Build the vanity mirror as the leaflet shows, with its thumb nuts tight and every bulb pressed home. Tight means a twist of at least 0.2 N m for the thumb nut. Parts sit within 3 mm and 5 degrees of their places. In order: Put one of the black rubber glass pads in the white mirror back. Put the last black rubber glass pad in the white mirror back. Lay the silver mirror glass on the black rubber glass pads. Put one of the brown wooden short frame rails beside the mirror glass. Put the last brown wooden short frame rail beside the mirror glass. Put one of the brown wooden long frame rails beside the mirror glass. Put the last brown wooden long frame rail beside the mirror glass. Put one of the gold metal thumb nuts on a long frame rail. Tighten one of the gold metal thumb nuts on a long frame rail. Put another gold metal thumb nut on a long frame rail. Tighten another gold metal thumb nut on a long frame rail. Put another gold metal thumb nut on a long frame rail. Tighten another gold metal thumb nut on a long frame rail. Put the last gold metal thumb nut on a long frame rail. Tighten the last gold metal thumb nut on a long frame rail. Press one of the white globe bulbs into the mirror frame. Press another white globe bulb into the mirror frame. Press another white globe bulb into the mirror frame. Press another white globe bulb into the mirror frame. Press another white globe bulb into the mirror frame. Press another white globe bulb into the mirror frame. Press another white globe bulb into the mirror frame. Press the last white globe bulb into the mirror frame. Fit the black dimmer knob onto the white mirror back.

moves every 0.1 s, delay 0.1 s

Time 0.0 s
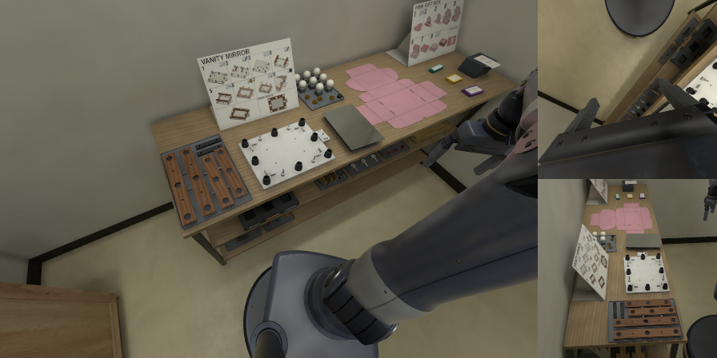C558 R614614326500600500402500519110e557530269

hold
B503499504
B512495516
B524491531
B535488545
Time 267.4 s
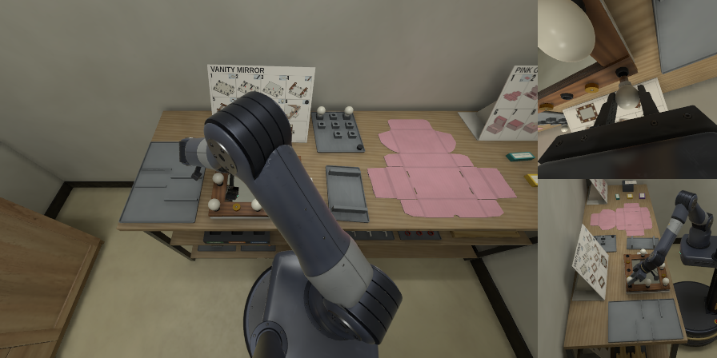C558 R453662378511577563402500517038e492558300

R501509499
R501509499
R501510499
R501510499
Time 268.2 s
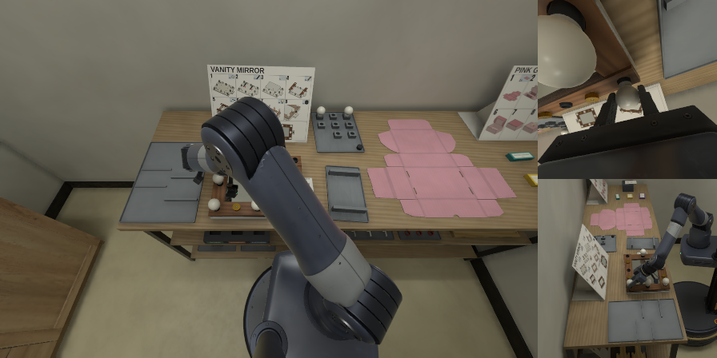C558 R452667378511576564402500517038e490561302

hold
hold
R501503499499499500519
hold
R501501499
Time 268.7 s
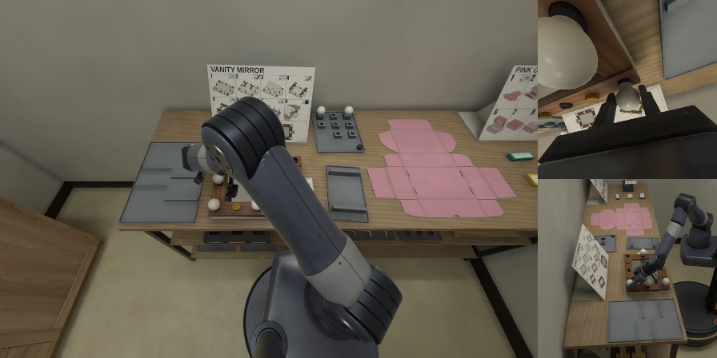C558 R453668378511577563401500517046e490561301

hold
hold
hold
R501493500
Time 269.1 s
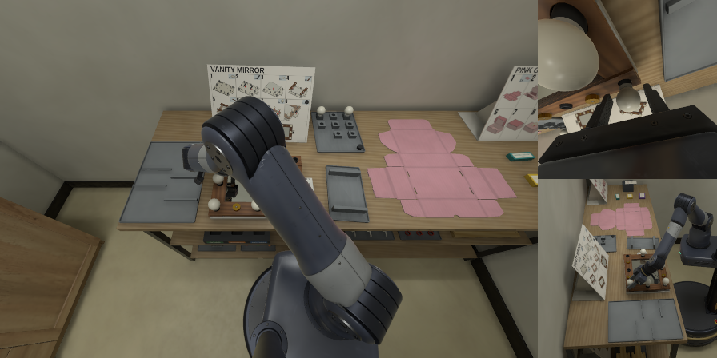C558 R453668378511577563401500517057e490561301

R501482500
R501466500
R502451500
R506443502500501500500
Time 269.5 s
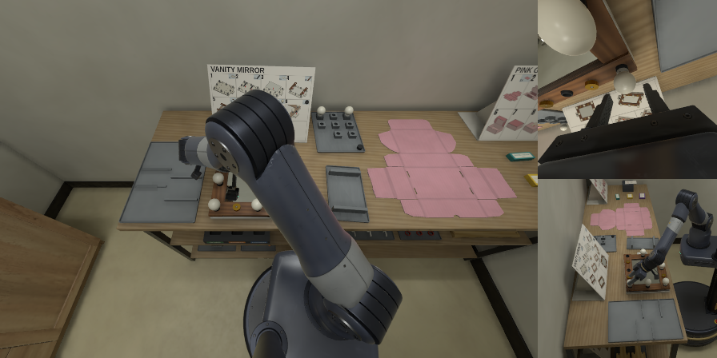C558 R453657378510577563401500516057e493557299

R512444506
R526458514500502500500
R545480523500503500500
R555496528500503500493
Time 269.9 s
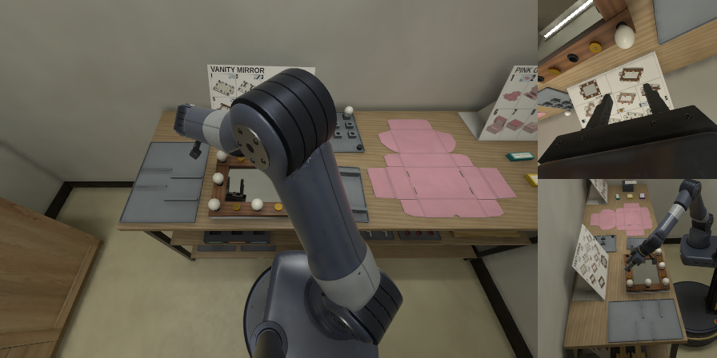C558 R461637383512577563402500519057e503547294

R559499529500504500500
R559499527500504500500
R560499527500504500500
R560499528501504500500
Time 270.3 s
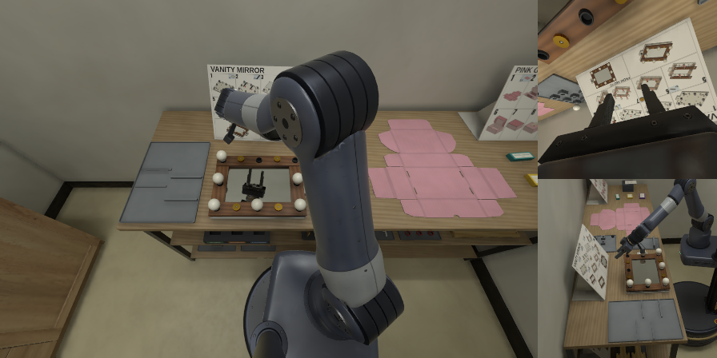C558 R487637395515577562403500524050e514545298

R560498528501504500500
R561498529500504500500
R561499529500503499500
R561499529500503499500
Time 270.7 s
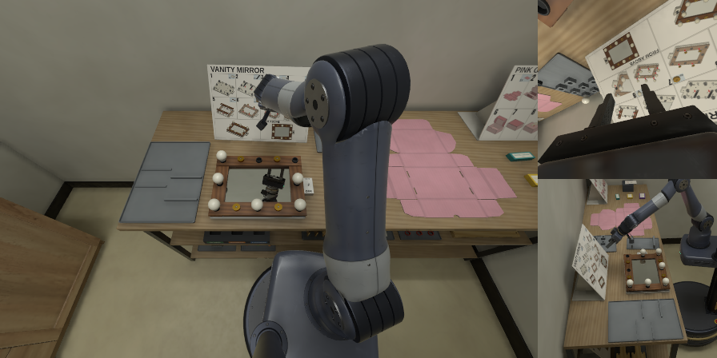C558 R513636409518577561404500529050e524545304

R559498529501504500500
R560498529501504500500
R559498527500504500500
R560499527500504500500
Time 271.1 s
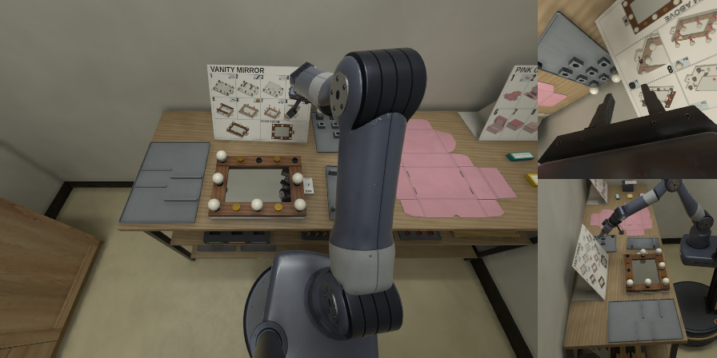C558 R539636422522577560406500534050e534549312

R559500527501503499500
R559500527501503499500
R558500527501504500500
R559499528501504500500
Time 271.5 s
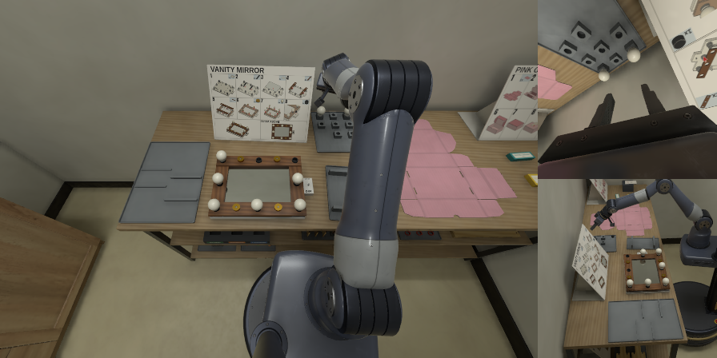C558 R565637434525577559408500539050e545557321

R558498529500504500500
R550510525500503500500
R535532517501502499500
R519548509501501499500
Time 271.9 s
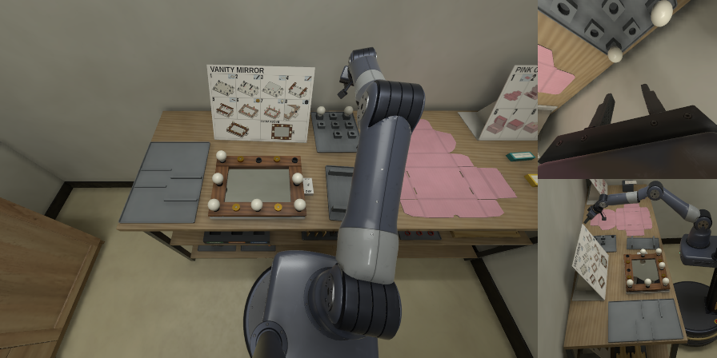C558 R588641446528577557410500544050e556572331

R507556502
R501551497
R499536497
R499520498
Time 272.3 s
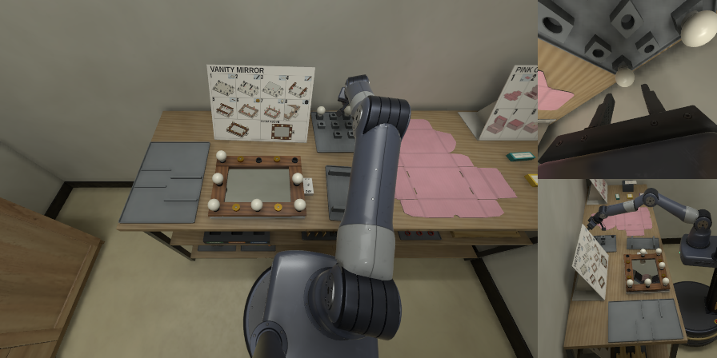C558 R591663447529577557410500544050e559585336

hold
hold
hold
hold
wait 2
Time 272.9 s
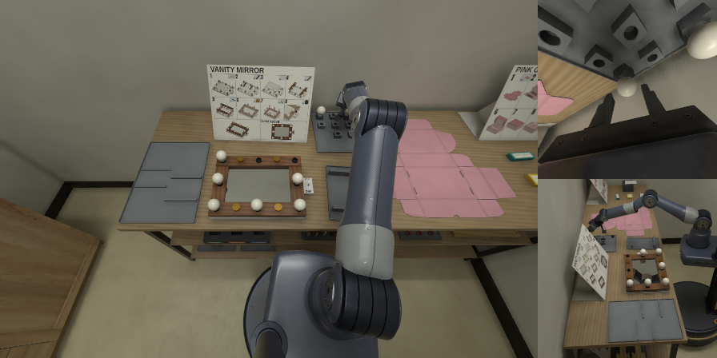C558 R591666447529577557410500544050e559587337

R500499499
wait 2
R503508504
R506516509
R506517510500501500500
R505511508
